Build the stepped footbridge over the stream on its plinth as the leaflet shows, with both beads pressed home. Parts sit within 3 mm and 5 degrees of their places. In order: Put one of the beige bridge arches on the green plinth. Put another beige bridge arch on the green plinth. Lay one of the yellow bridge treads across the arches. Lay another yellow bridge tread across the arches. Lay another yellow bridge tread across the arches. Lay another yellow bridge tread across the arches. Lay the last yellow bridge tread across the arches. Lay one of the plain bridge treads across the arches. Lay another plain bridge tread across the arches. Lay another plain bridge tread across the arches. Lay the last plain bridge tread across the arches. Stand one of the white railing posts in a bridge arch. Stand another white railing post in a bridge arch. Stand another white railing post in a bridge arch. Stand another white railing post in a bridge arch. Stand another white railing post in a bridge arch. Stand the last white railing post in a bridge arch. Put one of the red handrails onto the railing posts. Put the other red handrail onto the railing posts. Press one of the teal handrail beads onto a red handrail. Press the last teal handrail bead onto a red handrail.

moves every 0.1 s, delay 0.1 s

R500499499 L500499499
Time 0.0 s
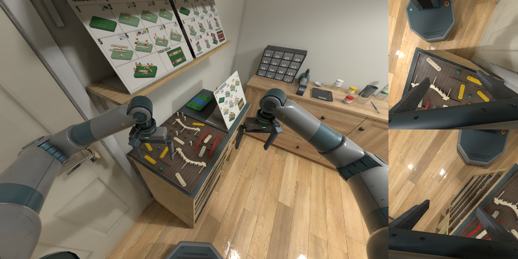C544 R570633355500600500400500505128e629593301 L458631341500600500400500505128e381590318 E502545

E491501
E470502
E438505
E404507
E375510
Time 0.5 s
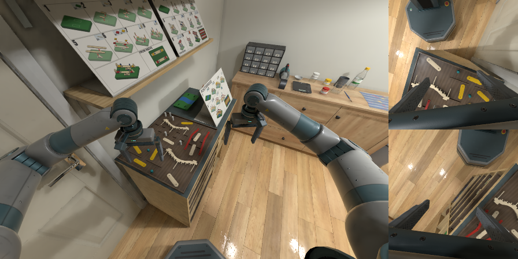C545 R543632367500600500401500485128e612592326 L436631331500600500401500485128e366589292 E491546

E356511
E350511
E356511
E373510
E402508
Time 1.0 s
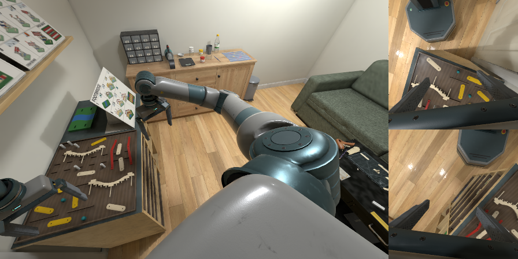C548 R438631361500600500438500421128e517591378 L385630262500600500438500421128e360588185 E447549

E438505
hold
hold
hold
hold
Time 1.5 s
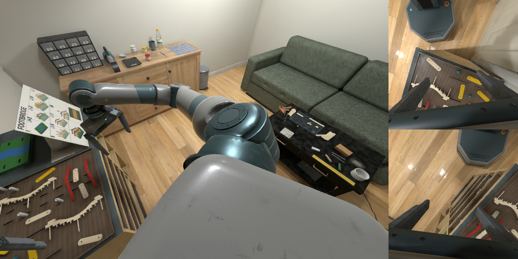C549 R412631345500600500457500410128e485591379 L382629237500600500457500410128e374588157 E435550

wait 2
R521500502e519487513
R542501506e539472526
R559502509e556461533
R567502510
R568502510
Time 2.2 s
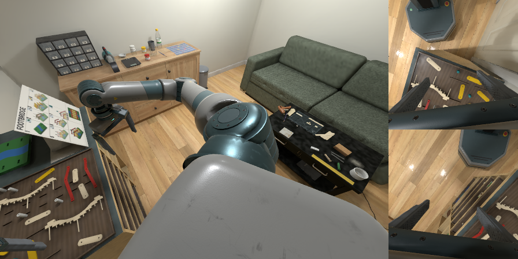C549 R422632347500600501457501410128e495585385 L382629237500600500457500410128e374588157 E435550

R567503510
R566503510
R565503510
R566503511
R567503510
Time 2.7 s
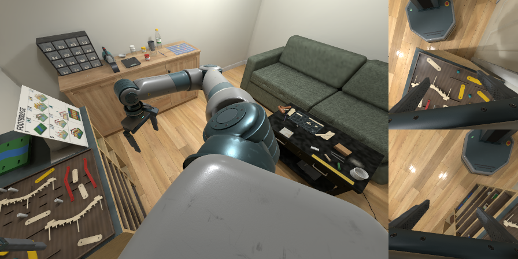C549 R448633351499600500457500410128e522576392 L382630237500600500457500410128e374588157 E435550

R567503511
R566502511
R566502511
R566502511
R566503510
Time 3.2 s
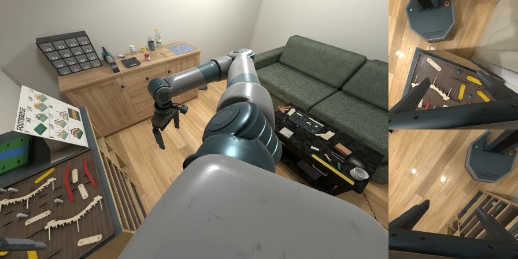C549 R477635356500600500457500410128e557555389 L381630237500600500457500410128e373588157 E435550

R563502510
R546501506
R526499503
hold
hold
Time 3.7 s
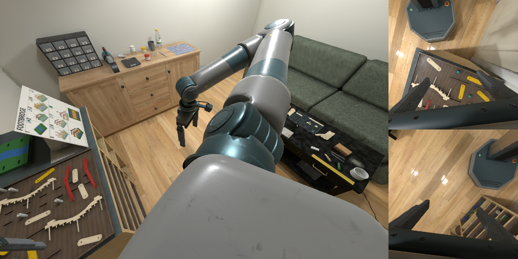C549 R495636359500600500457500410128e570537383 L381629237500600500457500410128e373588157 E435550

hold
hold
hold
hold
R501499498
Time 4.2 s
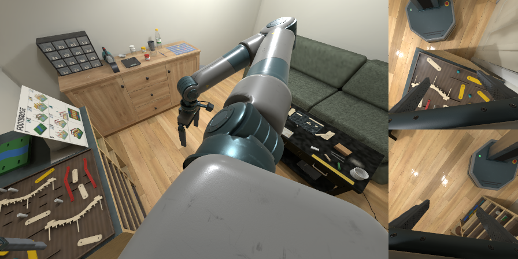C549 R496636359500600500457500410128e571537383 L381630237500600500457500410128e373588157 E435550

R501499498
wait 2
B500499501
B500494507
B500487516
B501479526
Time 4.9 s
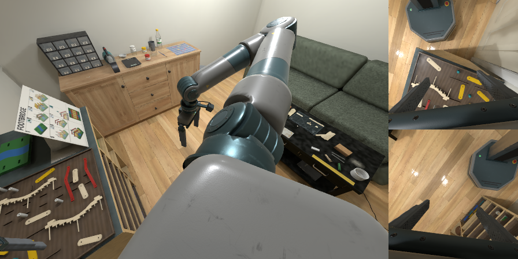C549 R496636359500600500457500410128e571537383 L381630237500600500457500410128e373588157 E435550

B501471534
B501463543
B502456552
B503451559
B503446565
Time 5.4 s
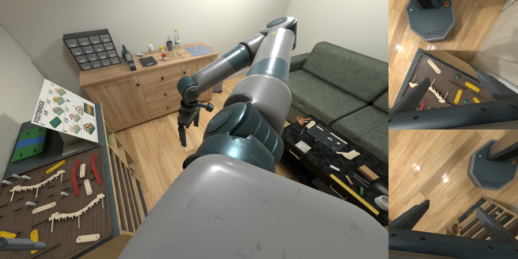C549 R496636359500600500457500410128e569537387 L381630237500600500457500410128e376588157 E435550

B504441571
B504437576
B505434580
B505432582
B505430583
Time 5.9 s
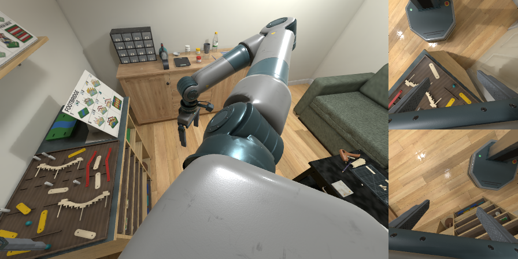C549 R496636359500600500457500410128e571537383 L381630237500600500457500410128e373588157 E435550

B505430583
B506431583
B505433581
B504436577
B504440573
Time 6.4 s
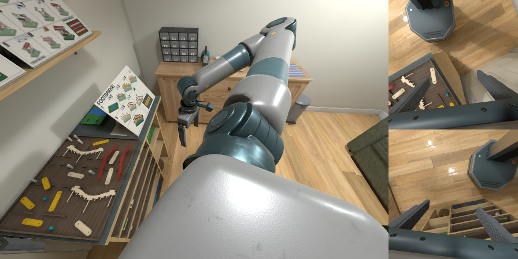C549 R496636359500600500457500410128e570537383 L381629237500600500457500410128e373588156 E435550

R501498498 B504444568
B503449562
B502454555
B502461547
B501468538
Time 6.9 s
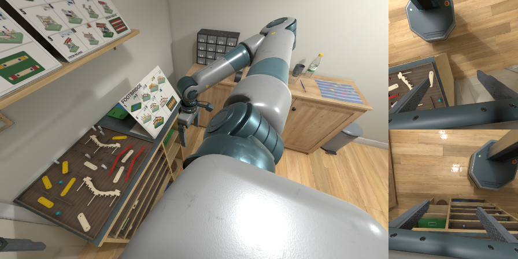C549 R496636359500600500457500410128e571537382 L381630237500600500457500410128e373588156 E435550

B501476529
B500484520
B500492510
hold
hold
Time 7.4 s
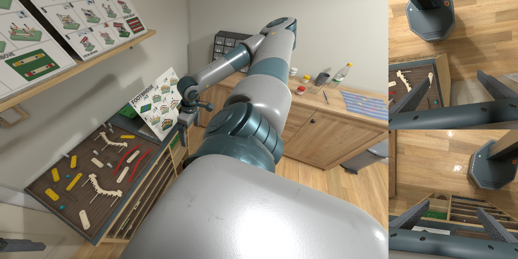C549 R496636358500600500457500410128e571537382 L381630236500600500457500410128e373588155 E435550

hold
hold
hold
E509498
E532495
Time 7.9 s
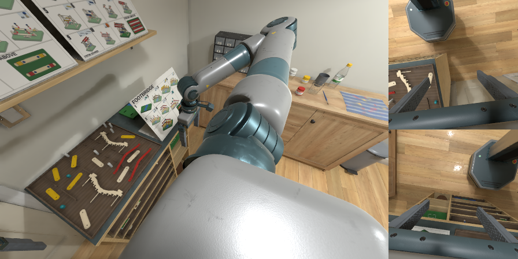C549 R496636359500600500457500410128e571537383 L381630237500600500457500410128e373588157 E435550

E565490
E599486
E625482
E637480
E635480
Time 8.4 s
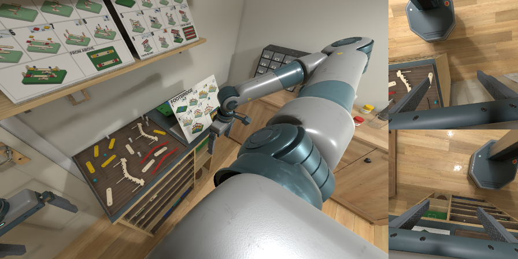C546 R540637352500600500428500430128e619537348 L390630277500600500428500430128e355589204 E455547

E617483
E587487
E551493
hold
hold
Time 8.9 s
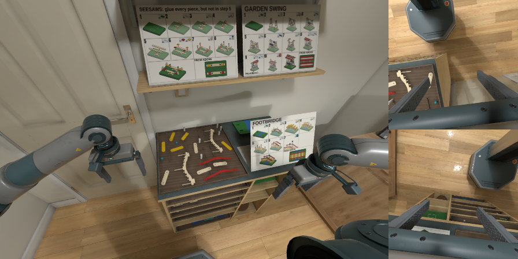C541 R599639309500600500402500481128e663539263 L432632328500600500402500481128e363591286 E488542

hold
hold
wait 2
R492500503500503500500
R484501508500507500500
R473502515500513500500
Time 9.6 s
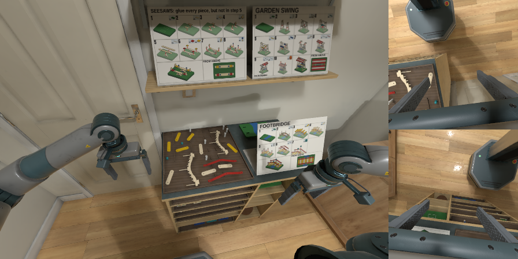C541 R601639306500600500401500484128e663540258 L435632330500600500401500483128e365591290 E490542

R464503521500517500500
R457504526500521500500
R452504530501523500500
R449504532501525500500
R447504532501525500500
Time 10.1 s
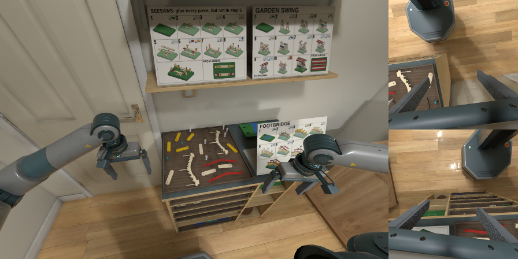C541 R585641316500600500401500511128e658564279 L435632330500600500401500483128e365591290 E490542

R447504533500525500500
R447504533500525500500
R446504533500525500500
R445505532501525500500
R445506532501525500500e446536550
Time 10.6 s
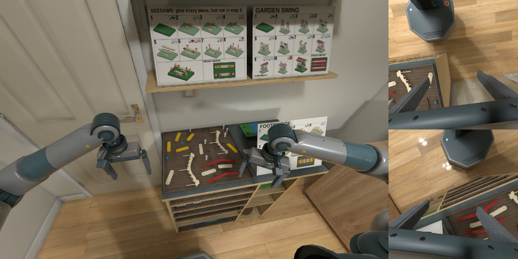C541 R566642329500600499409500542128e645582298 L435632329500600500401500483128e365591290 E490542

R445507531501525500500
R444508530501525500500e447517546
R444508529501525500497e447511544
R444508528501525500500e448501543
R444508527500525500500
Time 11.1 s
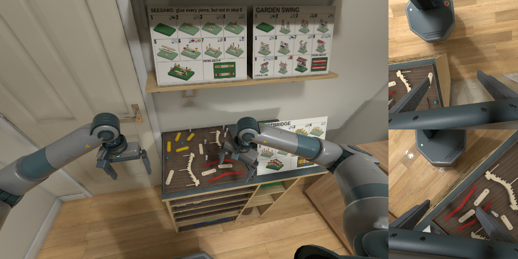C541 R544646342500600500429500571125e624592317 L435632329500600500401500483128e365591290 E490542

R444507528501525500500e446505533
R445508528501525500500e447500532
R446508528501524501500
R449508526501523501500
R456507522501520501500
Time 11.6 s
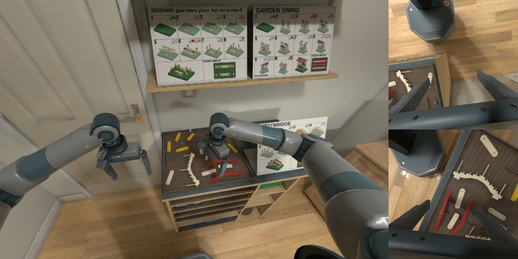C541 R522649354501600500458501591125e603593331 L435632329500600500401500483128e365591290 E490542

R465505518501516500497
R473504514501513500500
R480502511501509500500
R487501506501506501500
hold
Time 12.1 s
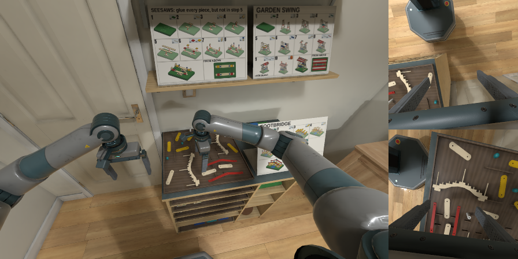C541 R507652362501600500481501598122e587596337 L435632329500600500401500483128e365591290 E490542

hold
hold
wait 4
R501499500
R501499501
hold
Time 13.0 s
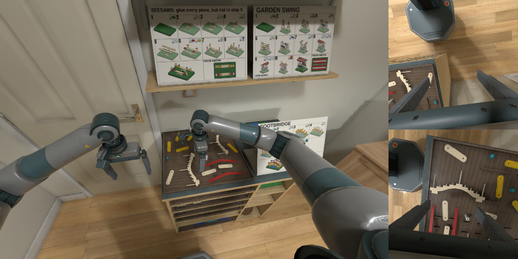C541 R506652363500600500482500598122e587596337 L435632329500600500401500483128e365591290 E490542

hold
hold
hold
R495507500500500500503
R489516500500501500494
R480528501500502500500
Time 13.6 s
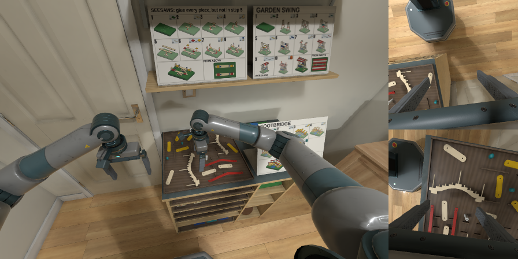C541 R506653363500600500483500598125e587596337 L435632329500600500401500483128e365591290 E490542

R474535501500502500500
R472537501500502500500
R475533501500502500496
R480527501
R485521500
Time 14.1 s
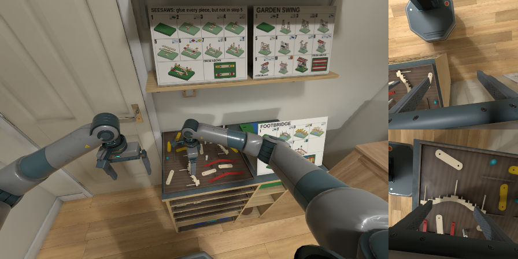C541 R496666364500600499485501599112e577602336 L435632329500600500401500483128e365591289 E490542

R491513500
hold
hold
hold
hold
R499505498502501499500
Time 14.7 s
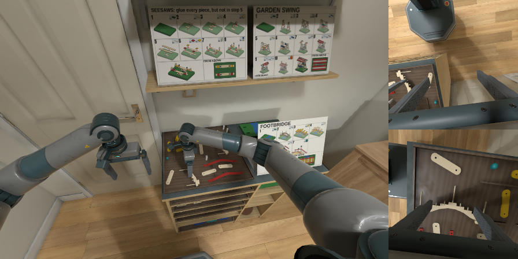C541 R493671364500600500486500599112e573604335 L435632329500600500401500483128e365591290 E490542

R498511498504501498500
R497514497505500498500
R498513498504500498500
R499510499
R500509499
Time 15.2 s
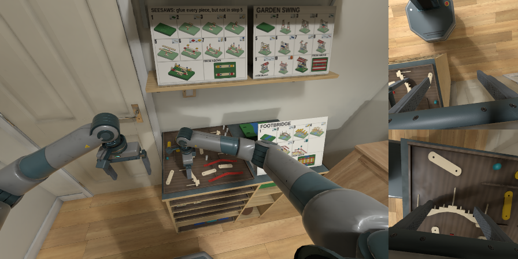C541 R492675364503600504486496599112e571606335 L435632329500600500401500483128e365591290 E490542

R500507499
R500505499
R500503500
hold
hold
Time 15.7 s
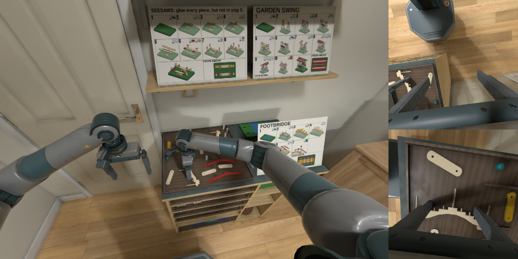C541 R492678364503600504486497599112e570607334 L435632329500600500401500483128e365591290 E490542

hold
R501502500
R502503500
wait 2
R501501499
R500500499
R499498499
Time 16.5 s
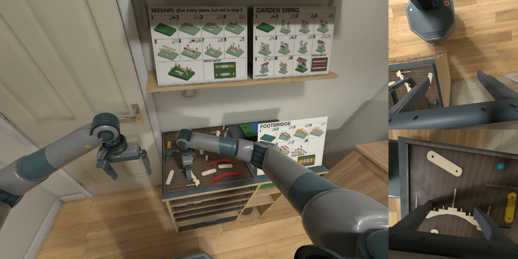C541 R492678364503600503486497599112e570607334 L435632329500600500401500483128e365591290 E490542

R499497499
hold
hold
R500498499
hold
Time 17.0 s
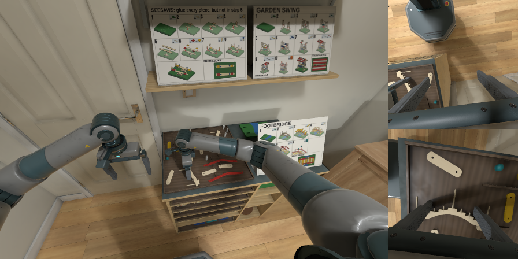C541 R491677364503600504486496599112e570607334 L435632329500600500401500483128e365591290 E490542

hold
R501499500500500500496
R501499501
R501499501500500500495
R501499500
R501499499501500500495
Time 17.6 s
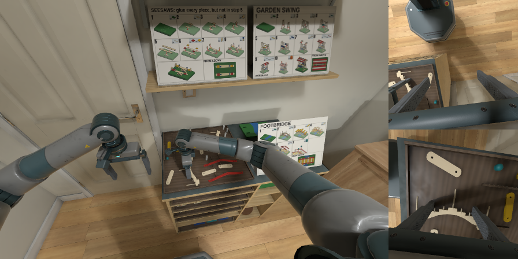C541 R491677364503600504486496599103e570607334 L435632329500600500401500483128e365591290 E490542

hold
R501499499500500500495
hold
R501499499500500500495
hold
